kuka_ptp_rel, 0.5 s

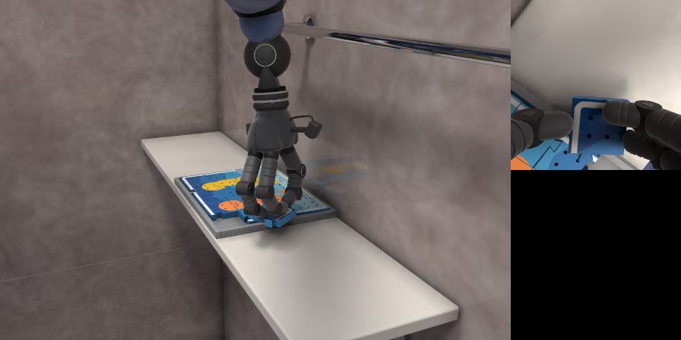R joints 114 43 -125 108 -75 5 -64, 739 -343 48, 3 -15 -99, -82 -57 7, 35, tips 0 -32 159, 15 15 157, -15 36 162. Torso joints 580. Base. Camera 393 -1073 403, 36 87 -33, 92 -38 0

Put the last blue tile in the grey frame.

PTP_REL {A1 0.09, A2 -1.47, A3 -0.06, A4 -0.47, A5 -0.83, A6 7.21, A7 41.12}
GRIP(19.7)
